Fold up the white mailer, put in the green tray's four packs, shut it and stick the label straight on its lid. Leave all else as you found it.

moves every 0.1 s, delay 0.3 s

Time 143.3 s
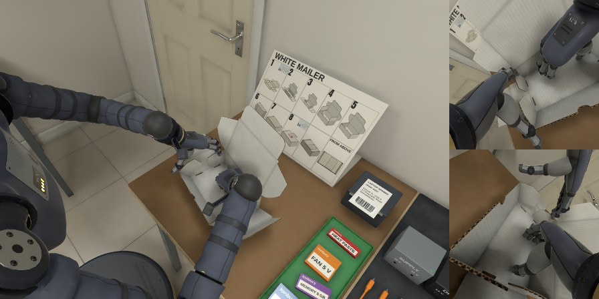C548 R505692371515598511451498587070t514503624i520588625m504588625r487590621l473592608e480661278 L479680392500600500415500447096t515533610i521374610m504374611r488373608l470379588e397653427

hold
L503507502499500501500
hold
hold
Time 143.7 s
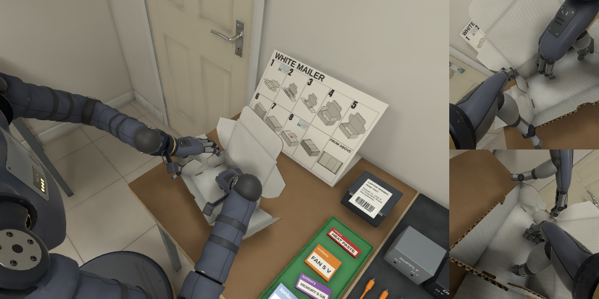C548 R505692371515598511451498587070t514503624i520588625m504588625r487590621l473592608e480661278 L479683392510599507415512448096t515532610i521374610m504373611r488373608l470379588e393654427

L504506502m499504503
L505507500499496502500
L507508498500492502500
L508509497500491502500
R503518498m500501500 L509510498499491502500
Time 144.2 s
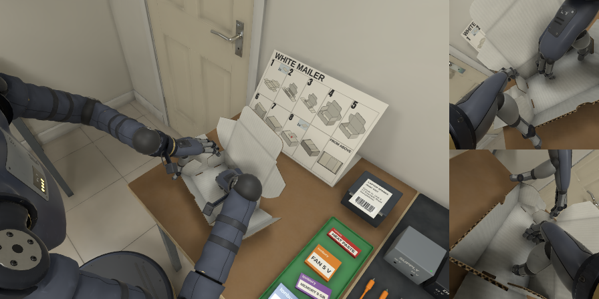C548 R505692371515598511451498587070t514503624i520588625m504588625r487590621l473592608e480661278 L480683392511599507416513447096t515532610i521374610m504373612r488373608l470379588e393655427

R503508497 L508511498499490502500
R503495497t501505501i501498501m500497500r500497500l500497501 L508511498499490502500
R503474498t502509500i501493500 L507511498499493502500m501505503
R504455498t502520499i500488500m500494500r500495500l500495501 L506511498499495502500t506499501
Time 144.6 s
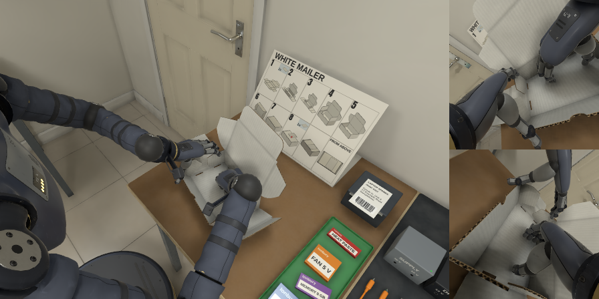C548 R505692370515598510451499587070t513504624i520589625m504589625r487590621l473592608e480660277 L482683390512599510424516437096t514533610i521374610m503373611r488373608l470379588e398658421

R507451492501500503500t502532494i500481498m500491498 L505511499499496502500t510499501m502506503
R510455485501500506500t500499500i500499500m500499500r500495500l500496500 L506511499499496502500t511499501
R517463473502501510500t499488501m500499500l499499500 L506511499499496502500t512498502m502507504
R522472463502501513500t499485502i500506501m500498501r500496500l500496500e507491482 L506512499499495501500t512497502
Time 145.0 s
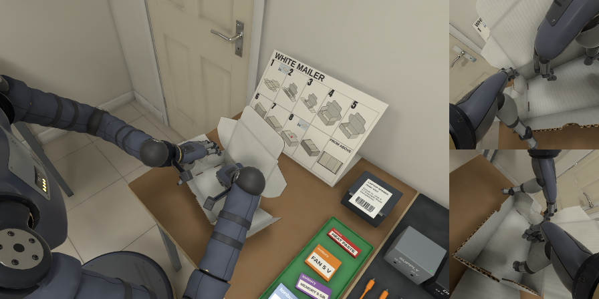C548 R506682369515598510451499587055t515514625i521582625m504585626r487586621l473588609e483658277 L483683389511599511429516431096t508533609i521374610m503372611r488373608l470379588e400658418

R524479457503501514500r500497500l500497500 L508513499500492501500t512497503
R525485456504501512500t500501500i500497500m500497500r500496500 L510513498500489501500t512496503
R526494455506501509500t500504500i500498500m500500499l500497500 L511514499500487501500e513501484
R527501455507500507500t501511499i500495500m500499500r500496500l500496500 L511515498501487501500t513495503
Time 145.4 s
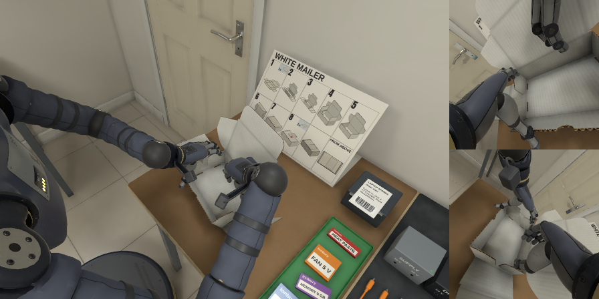C548 R512664356500599513453488587050t515515624i521580625m504580625r487581621l472583610e488652270 L484683388511599511433515427096t512535608i521374610m504373611r488373608l470379588e403659415

R528505454507500506500t500502500i500498500 L512516498502487500500t514495503
R528507454507500505500t500510498i500493499m500495500r500496500l500496500 L512517498502486500500t513495503
R526514456506500504500t499499500i500498500m500497500l500499500 L509513498500489501500
R524520460506500504500t500502500i500498500m500499500r500497500l500497500 L506511499498493502500t495499500m502505502r500505503l501503503
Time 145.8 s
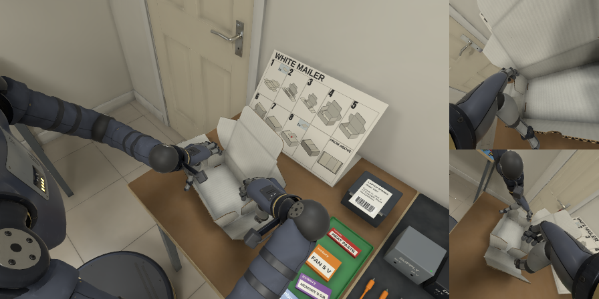C548 R521660337488597523455474586040t516521624i521575626m504578625r487577621l472578610e487650258 L487683387509599512446514417096t519533610i521374610m504373611r488373608l470379588e409659409

R519521468504500503500t501509498i500495499m500498499 L504510501498496502500t492497502i500502501
R514519478502500502500t500499500i500499500m500499500 Lt493497502m502505502
R508512489t500505499i500496499m500497499
R503505497500499500500t499493502i500503501m500498501 Lt499498501
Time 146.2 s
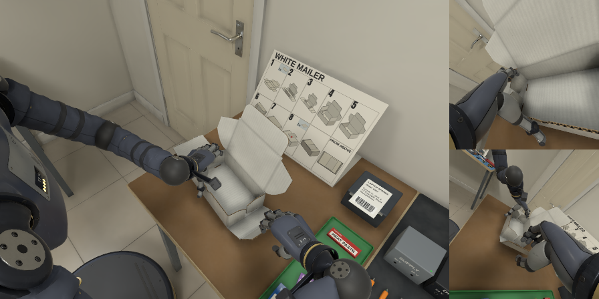C548 R530666318483593533458463582035t515524624i521572625m504575625r487573621l472575610e485648251 L489685385509598517458519411096t521531611i521374610m503368608r488375610l471381590e412659403

R501502501 Lr500501500
hold
L501507502
Lm501505504r500499500
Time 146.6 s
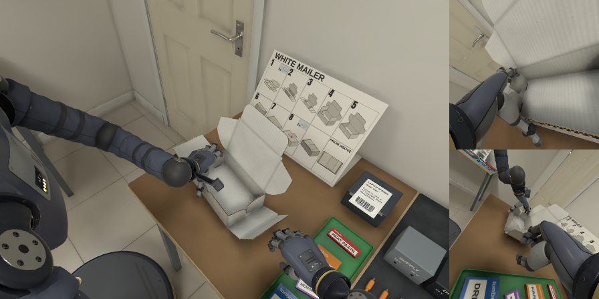C548 R533669313482592535457461581031t515525624i521570625m504572625r487572621l472574610e485648251 L490685385508598517459519411096t516530612i521376611m503368607r488376610l472383593e413659403

Rt500496501i500505501m500496498r500499500
Rt500486502i498516502m500483487r500488495l501494499
Rt500475500i496524500m501474469r502471476l505475489
Rt501472498i495527497m502477460r503469455l507465470
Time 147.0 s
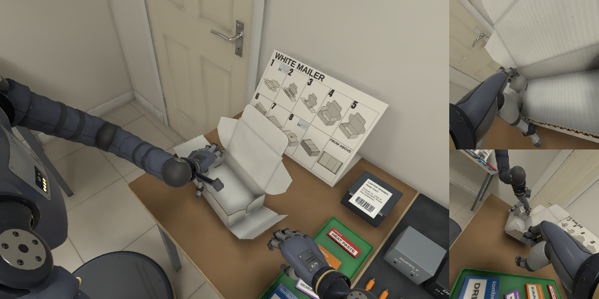C548 R533670314482592534457461582035t515522625i521572626m504572625r487572621l472574610e485648251 L490685385508598517459519411096t515530611i521376611m503368607r487375609l472383593e413659403

Rt501479496m501490469r503483458l505474455
Rt500489498m501498481r501496474l502491464
Rt500496499m500500491l500500484
Rm500500495r500500494l500501494
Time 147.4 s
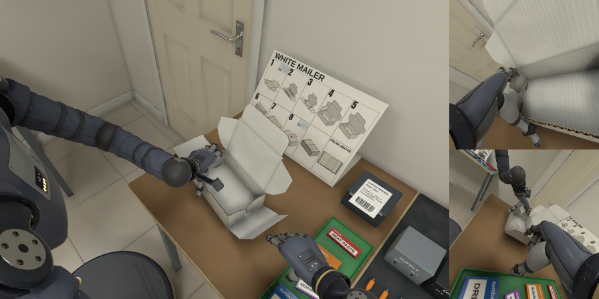C548 R533670314482592534457461582063t515495625i516601625m506544588r490540586l478542588e485648251 L490685385508598517459519411096t515530611i521376611m503367607r487374609l472383592e412659403

R501501502t500504501i499496501m500500498r500501495
R502504505t500504501i500495501
R502507509500499500500t500508501i500492501
R503510513500498501500t500514501i500491500
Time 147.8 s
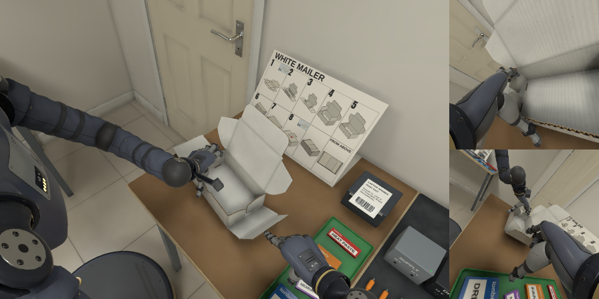C548 R533670314482592534457461582071t515488623i515604624m506544575r490539568l479539561e485648251 L490685385508598517459519411096t515530611i521376611m503367607r487374609l472383592e412659403

R503513515501497501500t500513500
R503514517501496500500t500511500
R502512519500497500500t500510500i500495499
R496505524500498500500t500511500i500492499
